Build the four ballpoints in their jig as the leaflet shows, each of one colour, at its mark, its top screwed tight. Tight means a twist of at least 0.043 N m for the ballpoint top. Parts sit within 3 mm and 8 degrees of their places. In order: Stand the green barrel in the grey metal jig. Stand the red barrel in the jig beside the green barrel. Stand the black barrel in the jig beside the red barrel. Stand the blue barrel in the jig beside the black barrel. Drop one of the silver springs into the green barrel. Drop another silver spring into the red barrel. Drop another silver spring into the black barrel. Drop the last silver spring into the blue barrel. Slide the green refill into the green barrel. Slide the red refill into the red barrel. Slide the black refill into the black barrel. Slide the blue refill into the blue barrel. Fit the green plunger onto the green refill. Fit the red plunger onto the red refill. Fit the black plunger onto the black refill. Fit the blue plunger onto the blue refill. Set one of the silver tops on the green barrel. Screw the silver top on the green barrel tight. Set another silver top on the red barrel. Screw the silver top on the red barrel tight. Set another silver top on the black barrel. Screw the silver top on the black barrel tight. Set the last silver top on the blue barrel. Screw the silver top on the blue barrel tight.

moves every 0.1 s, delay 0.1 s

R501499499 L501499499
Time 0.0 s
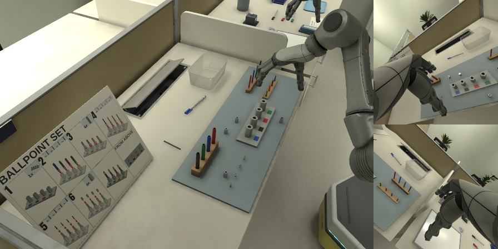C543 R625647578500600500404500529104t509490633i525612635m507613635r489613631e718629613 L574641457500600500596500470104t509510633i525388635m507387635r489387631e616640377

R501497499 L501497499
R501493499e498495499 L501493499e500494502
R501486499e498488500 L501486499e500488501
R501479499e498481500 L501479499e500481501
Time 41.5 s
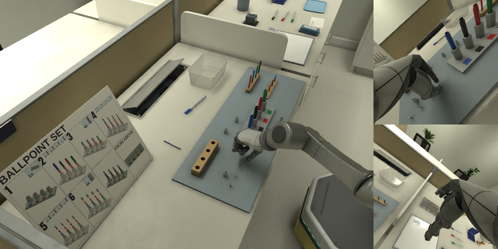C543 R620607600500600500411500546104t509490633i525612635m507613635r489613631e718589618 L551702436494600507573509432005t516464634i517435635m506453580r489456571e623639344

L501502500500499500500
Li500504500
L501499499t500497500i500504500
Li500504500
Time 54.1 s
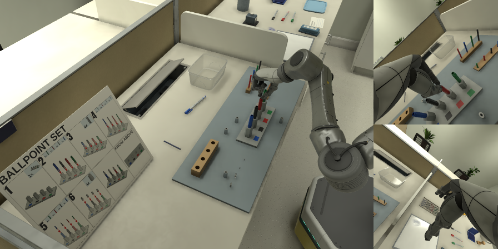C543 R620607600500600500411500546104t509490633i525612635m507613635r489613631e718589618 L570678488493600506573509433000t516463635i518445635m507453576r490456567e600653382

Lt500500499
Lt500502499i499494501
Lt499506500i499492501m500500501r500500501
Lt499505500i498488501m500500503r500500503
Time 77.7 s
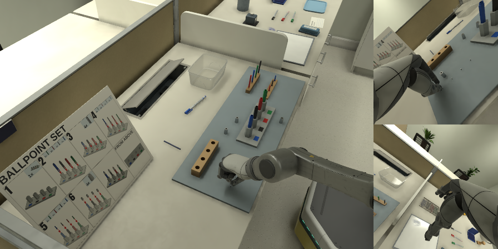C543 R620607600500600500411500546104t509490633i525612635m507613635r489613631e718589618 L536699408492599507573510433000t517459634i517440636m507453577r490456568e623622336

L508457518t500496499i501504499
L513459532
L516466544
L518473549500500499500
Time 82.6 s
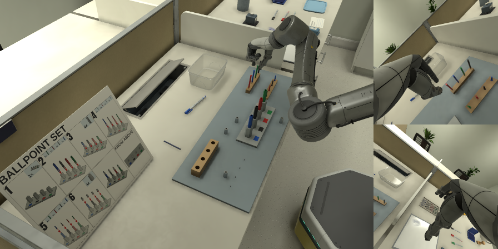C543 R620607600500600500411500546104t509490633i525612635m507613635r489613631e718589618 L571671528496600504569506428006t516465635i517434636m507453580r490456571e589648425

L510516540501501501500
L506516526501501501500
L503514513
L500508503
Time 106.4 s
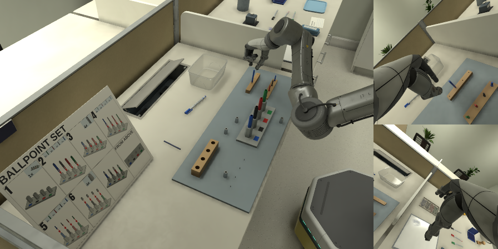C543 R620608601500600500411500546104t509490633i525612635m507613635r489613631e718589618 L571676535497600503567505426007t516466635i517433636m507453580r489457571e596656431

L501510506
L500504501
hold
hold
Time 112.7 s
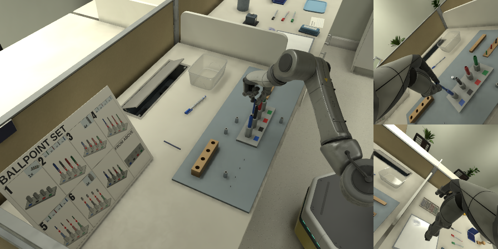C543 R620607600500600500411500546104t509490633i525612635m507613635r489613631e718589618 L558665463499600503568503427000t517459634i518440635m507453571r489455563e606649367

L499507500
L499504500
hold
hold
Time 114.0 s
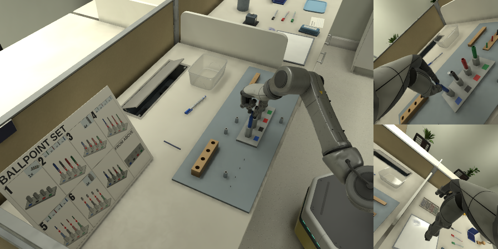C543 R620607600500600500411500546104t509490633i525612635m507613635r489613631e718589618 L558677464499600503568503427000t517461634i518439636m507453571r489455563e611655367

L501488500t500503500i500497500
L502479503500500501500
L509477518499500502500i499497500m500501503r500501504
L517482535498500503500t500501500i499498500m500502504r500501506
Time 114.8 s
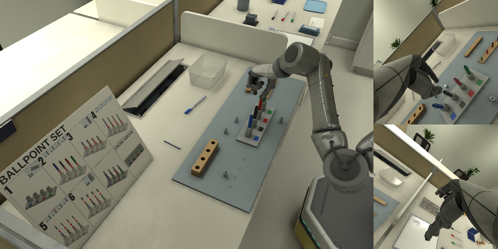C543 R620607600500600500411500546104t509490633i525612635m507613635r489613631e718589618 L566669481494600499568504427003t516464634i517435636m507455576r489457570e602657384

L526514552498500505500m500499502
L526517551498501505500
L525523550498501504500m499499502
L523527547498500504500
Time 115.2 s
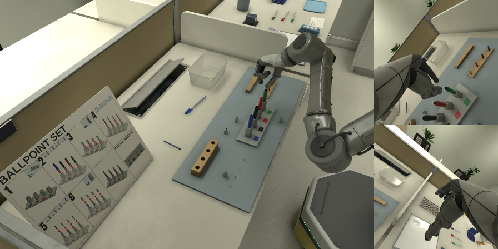C543 R620607600500600500411500546104t509490633i525612635m507613635r489613631e718589618 L576675503487599496568506426004t516464634i517435636m507454579r489456571e601663406

L519531538498500504500m500499501
L515533528499500504500
L509529516499500503500
L504523506500501502500
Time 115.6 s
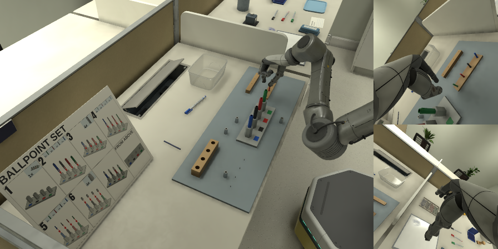C543 R620608601500600500411500546104t509490633i525612635m507613635r489613631e718589618 L583687520482598492567507426004t516464634i517435636m507453580r489456571e606669422

L501512500
L500505499
hold
hold
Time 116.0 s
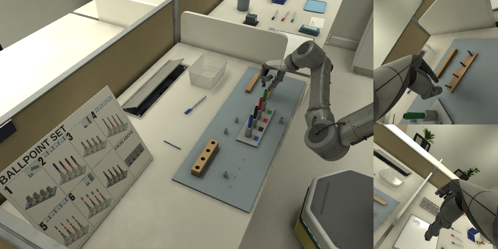C543 R620607600500600500411500546104t509490633i525612635m507613635r489613631e718589618 L584693522480598492567508426004t516464634i517435636m507453580r489456571e608671422

hold
hold
L500499498
hold
L500499498
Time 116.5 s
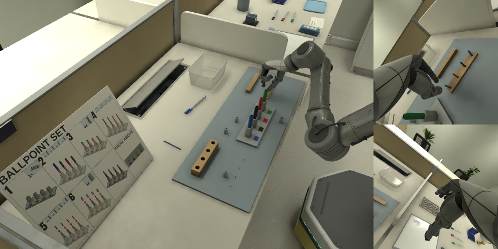C543 R620607600500600500411500546104t509490633i525612635m507613635r489613631e718589618 L584693522480598492567508426004t516464634i517435636m507453580r489456571e608671422

hold
hold
hold
L504507502
L507515504e504503504
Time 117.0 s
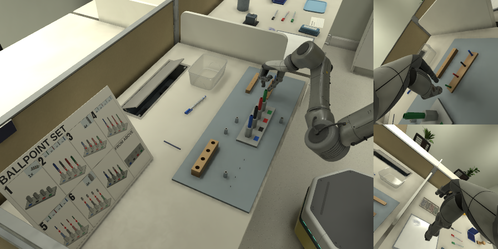C543 R620607600500600500411500546104t509490633i525612635m507613635r489613631e718589618 L584693522480598492567508426004t516464634i517435636m507453580r489456571e608671422

L506517503
L503514500t500498500i500502500
L501507499500499500500t501495500i501505500
L500502499t501495500
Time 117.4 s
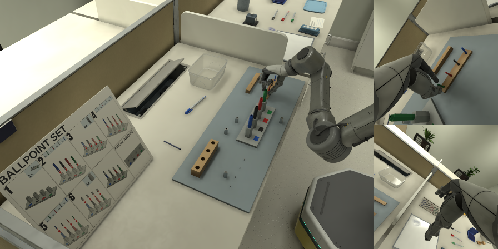C543 R620607600500600500411500546104t509490633i525612635m507613635r489613631e718589618 L586700523480598492567508426003t516463634i517436636m507453580r489456571e610672422

Lt501495500i501505500
Lt501495500i500505500
Lt500499500i500503500
Lt500499499i500502499
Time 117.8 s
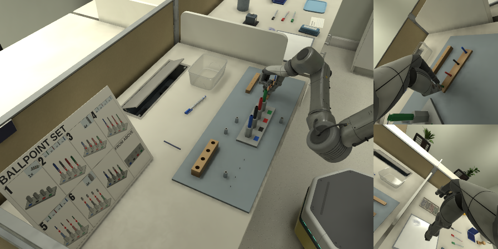C543 R620607600500600500411500546104t509490633i525612635m507613635r489613631e718589618 L586700523480598492567508426000t517459635i518440636m507453580r489456571e610673423

L500498499t500497498i500503498m500500499r500500499
L500492499t501495498i501504498m500500497r500500497
L500483499m500500496
L500472498t500495499r500500497
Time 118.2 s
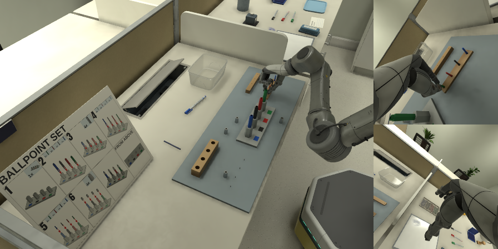C543 R620607600500600500411500546104t509490633i525612635m507613635r489613631e718589618 L586698523480598492567508426000t517459634i518441635m507453578r489456569e610672423

L499463495t500495499m500500497r500499497
L496457487t500495499m500500497e484485500
L492455478500500501500
L487459468
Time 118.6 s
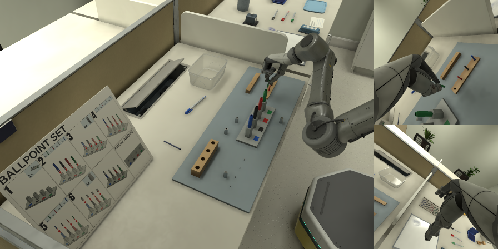C543 R620607600500600500411500546104t509490633i525612635m507613635r489613631e718589618 L585683520480598492567508426000t517458634i518441635m507453574r489455566e606669424

L485466462
L484475460
L485483463
L488491471
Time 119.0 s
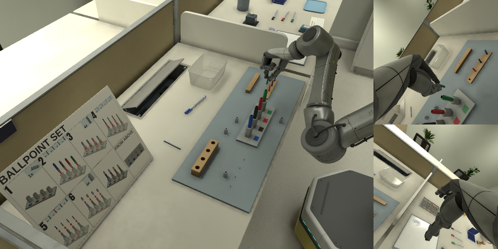C543 R620607600500600500411500546104t509490633i525612635m507613635r489613631e718589618 L578670506479597492567509426000t517458634i518441635m507453573r489455566e601664414

L492497479
L496500489
hold
hold
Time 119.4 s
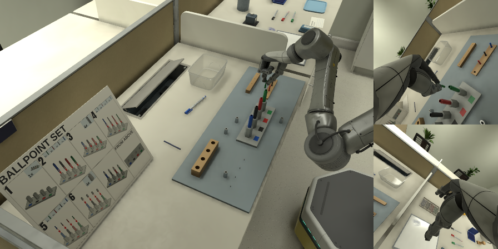C543 R620607600500600500411500546104t509490633i525612635m507613635r489613631e718589618 L576669499479597492567508426000t517458634i518441635m507453573r489455566e601663406

hold
hold
L506502500
L510505502e502502502
L508507502
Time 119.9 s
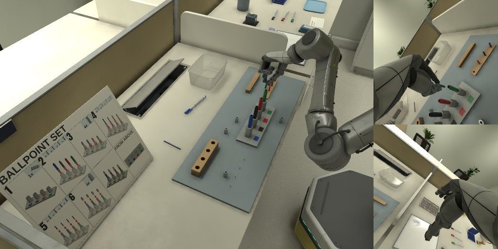C543 R620607600500600500411500546104t509490633i525612635m507613635r489613631e718589618 L577670499479597492567508426000t517458634i518441635m507453573r489455566e601663406

L502506501
L498505500
L497504499
L498503499
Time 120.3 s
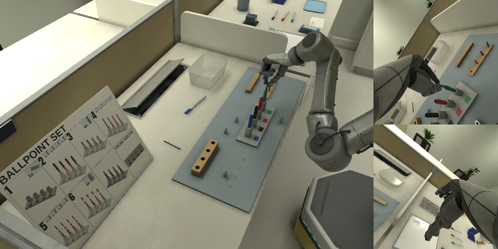C543 R620607600500600500411500546104t509490633i525612635m507613635r489613631e718589618 L577673500479597492567508426000t517458634i518441635m507453573r489455566e602664406

hold
hold
hold
L501501498t500498499i500502499
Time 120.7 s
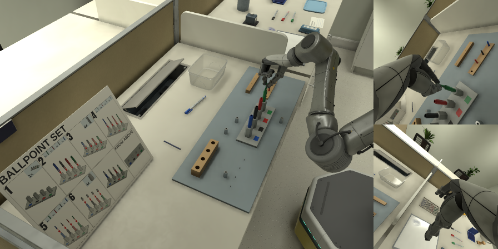C543 R620607600500600500411500546104t509490633i525612635m507613635r489613631e718589618 L577673500479597492567508426000t517458634i518441635m507453573r489455566e602664406

L502503498t500499500i500501500
Lt500501500i500499500
hold
Lt500501500i500499500
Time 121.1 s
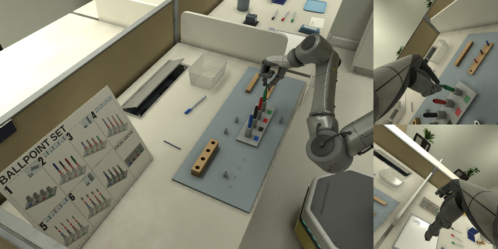C543 R620607600500600500411500546104t509490633i525612635m507613635r489613631e718589618 L577674500479597492567508426000t517459635i518440636m507453573r489455566e602664405

Lt500501500i500498500
Lt499505500i499495500
Lm500500502r500501503
Lm500500505r500501504
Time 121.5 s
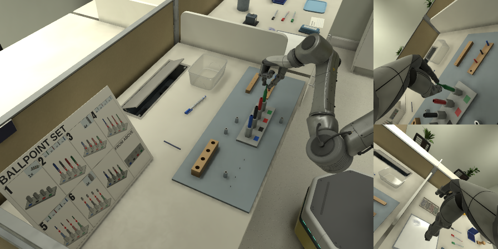C543 R620607600500600500411500546104t509490633i525612635m507613635r489613631e718589618 L577674500479597492567508426002t516462635i517436635m507453573r489455566e602664405

Lm500500505r500501504
Lm500501503r500500503
L500498499m500500502
L500489499
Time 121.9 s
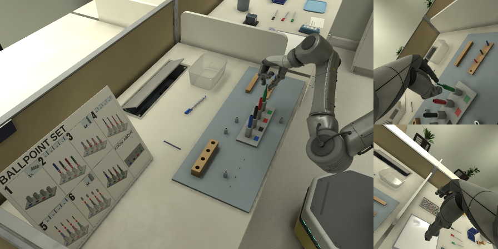C543 R620607600500600500411500546104t509490633i525612635m507613635r489613631e718589618 L577674500479597492567508426004t516464634i517434636m507453579r489457571e602664405

L501479501
L505470511
L510468524
L516477538
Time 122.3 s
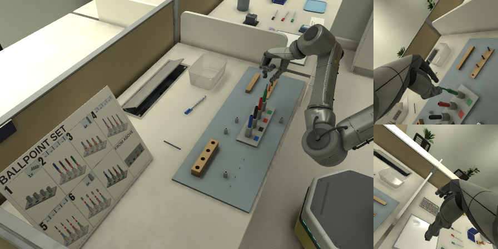C543 R620607600500600500411500546104t509490633i525612635m507613635r489613631e718589618 L578666503479597492567509426005t516465634i517434636m507453580r489456571e600662410

L519493546
L519512546e504500542
L517527541
L514541531
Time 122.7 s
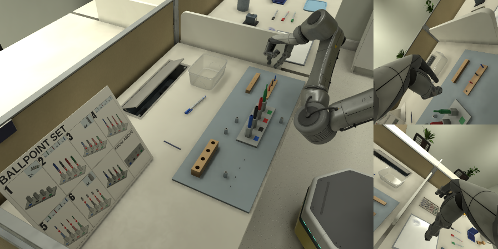C543 R620608601500600500411500546104t509490633i525612635m507613635r489613631e718589618 L585665522479597491567508426005t516465634i517434636m507453580r489456571e598660429

L510548522
L506549513
L504545506501501500500
L502535502e508510491
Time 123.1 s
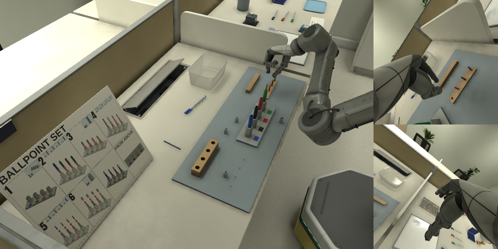C543 R620607600500600500411500546104t509490633i525612635m507613635r489613631e718589618 L589682530479597491567508426005t516465634i517434636m507453580r489456571e605666434

L501525499
L500513498
hold
hold
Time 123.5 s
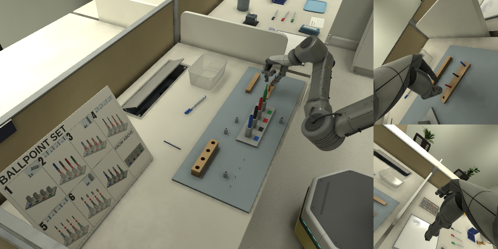C543 R620607600500600500411500546104t509490633i525612635m507613635r489613631e718589618 L589693531479597491567508426005t516465634i517434636m507453580r489456571e608669432

hold
L504507502
L506515505
L505517504
L502514500t500498500i500502500
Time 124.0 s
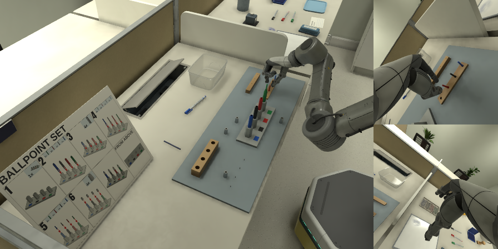C543 R620607600500600500411500546104t509490633i525612635m507613635r489613631e718589618 L590695532479597492567508426005t516465634i517434636m507453580r489456571e609670432

L501508498t501494500i500505500
hold
Lt501495500i501506500
Lt501495500i501506500
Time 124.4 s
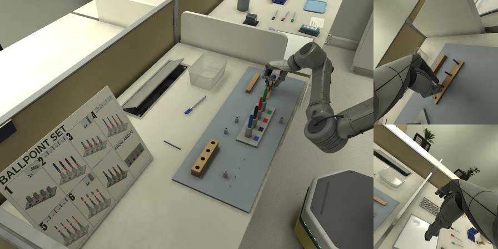C543 R620607600500600500411500546104t509490633i525612635m507613635r489613631e718589618 L591700533479597492567508426000t517461635i517437636m507453580r489456571e611671432

L500499499500499500500t500498500i500504500
Lt500499499i500502499
Lm500500499r500500499
L501498499t500496498i500502498
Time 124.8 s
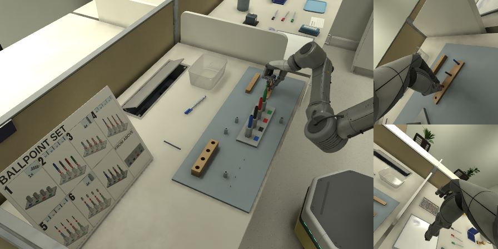C543 R620607600500600500411500546104t509490633i525612635m507613635r489613631e718589618 L591700533479597491567508427000t517459635i517441636m507453580r489456571e611671432

L501489499t501494498i501504498m500500497r500500497
L499478499m500500496r500500497
L495465498t500496499i501505499r500500497e487487506
L489456495t500496499m500500497r500499497e482482506
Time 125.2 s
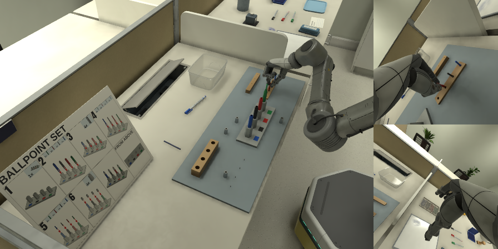C543 R620607600500600500411500546104t509490633i525612635m507613635r489613631e718589618 L591696533479597492567508426000t517458634i518441635m507453576r489456568e610670433

L479451484t500496499e478480496
L471453471e477480483
L468460457e478483468
L469468448e482486457
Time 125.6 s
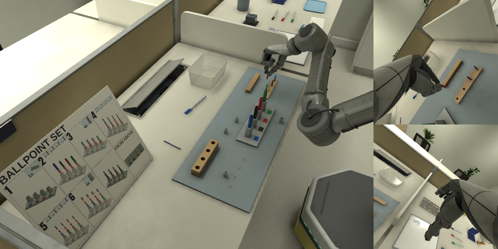C543 R620608600500600500411500546104t509490633i525612635m507613635r489613631e718589618 L583678527479597492567508426000t517458634i518441636m507453574r489455565e602663430

L471478441
L475485439
L481493441
L488499447
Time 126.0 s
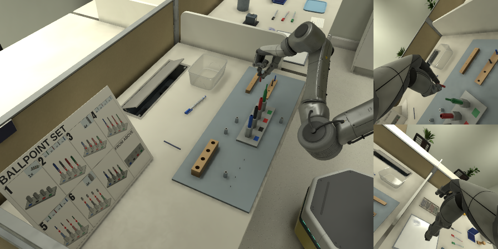C543 R620607600500600500411500546104t509490633i525612635m507613635r489613631e718589618 L571668504479597492567508426000t517458634i518441636m507453574r489455565e597659410

L497504460
L504506474
L505504488500500500500
L502502496
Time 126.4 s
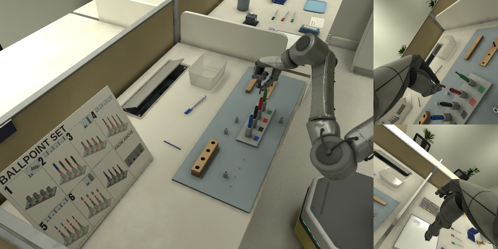C543 R620607600500600500411500546104t509490633i525612635m507613635r489613631e718589618 L569668488479597492567508426000t517458634i518441636m507453574r489455565e600659393

hold
L501500499
hold
hold
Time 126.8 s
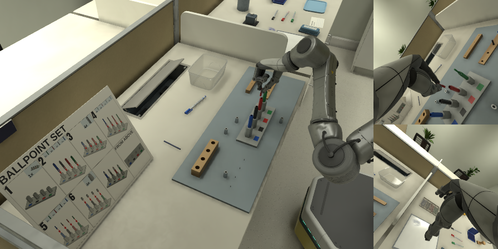C543 R620607600500600500411500546104t509490633i525612635m507613635r489613631e718589618 L569669487479597492567508426000t517458634i518441636m507453574r489455565e601659392

hold
L501500499
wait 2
L501499499
hold
L503501500
L508504503
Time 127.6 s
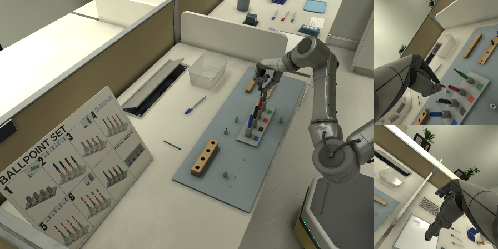C543 R620607600500600500411500546104t509490633i525612635m507613635r489613631e718589618 L569669487479597492567508426000t517458634i518441636m507453574r489455565e601659392

L508506503
L503506502
L499505500
L498505500
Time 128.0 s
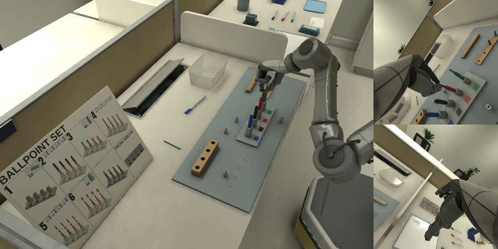C543 R620607600500600500411500546104t509490633i525612635m507613635r489613631e718589618 L571672488479597492567508426000t517458634i518441636m507453574r489455565e602661393

L498504499
hold
L500500499500500501500
hold
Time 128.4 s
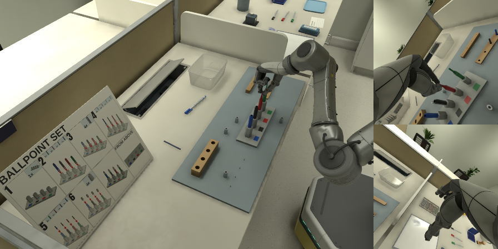C543 R620607600500600500411500546104t509490633i525612635m507613635r489613631e718589618 L570673488479597492567508426000t517458634i518441636m507453574r489455565e603661393

hold
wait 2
L502501499t501497499i500503499m500500499r500500499
L502503499t500499500i500501500r500500499
Lt500501500i500499500m500500501r500500501
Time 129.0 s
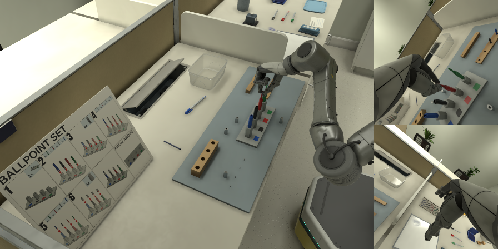C543 R620607600500600500411500546104t509490633i525612635m507613635r489613631e718589618 L571674488479597492567508426000t517458634i517441636m507453573r489455565e603661393

Lm500500501r500500501
Lt500501500i500499500
Lt500501500i500499500
Lt500503500i500497500
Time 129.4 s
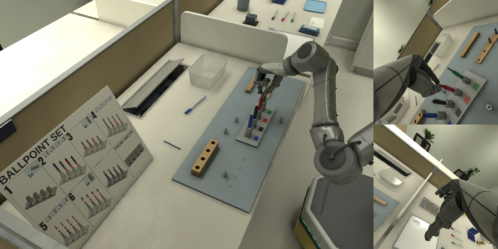C543 R620607600500600500411500546104t509490633i525612635m507613635r489613631e718589618 L571674488479597492567509426000t517460634i518440636m507453574r489455566e603662392

Lt499505500i499495500m500500502r500501502
Lt499504500r500501503
Lm500500502r500501504
Lm499500502r500500503
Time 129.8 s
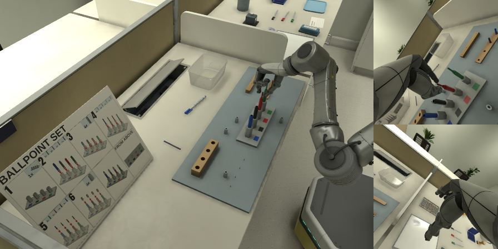C543 R620607600500600500411500546104t509490633i525612635m507613635r489613631e718589618 L571674488479597492567508426004t516464634i517435636m507453576r489456568e603662392

L501498499m499500502r500500502
L501489499m500500502
L503479503m500500502r500500501e488490509
L509475517m500500502
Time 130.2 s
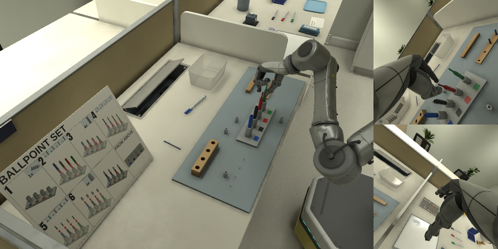C543 R620607600500600500411500546104t509490633i525612635m507613635r489613631e718589618 L571673488479597492567508426005t516465634i517434636m507453578r489456571e603661393

L516479532
L521486545
L524493552
L525501553
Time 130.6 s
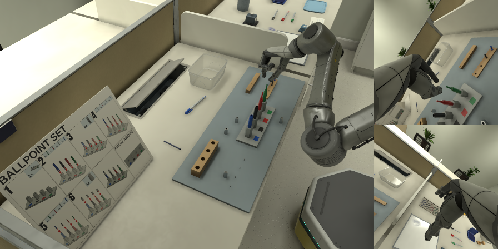C543 R620607600500600500411500546104t509490633i525612635m507613635r489613631e718589618 L577665502479597492567508426005t516465634i517434636m507453580r489456571e598659408

L524507552500500499500e504501553
L523514550e507502547
L523521548e512504541
L521531544e516509533
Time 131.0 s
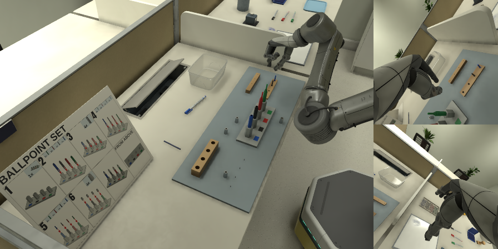C543 R620607600500600500411500546104t509490633i525612635m507613635r489613631e718589618 L587669524480597491568507427005t516465634i517434636m507453580r489456571e599660430

L518537538
L513542527501501500500
L509540516
L504533507
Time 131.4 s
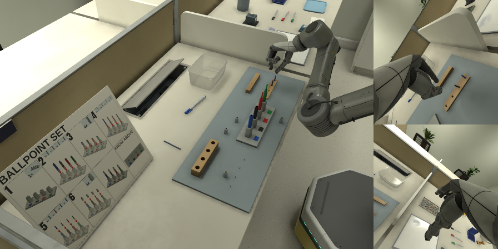C543 R620608600500600500411500546104t509490633i525612635m507613635r489613631e718589618 L594684539480597490567507426005t516465634i517434636m507453580r489456571e606664442

L502525501
L501514499
hold
hold
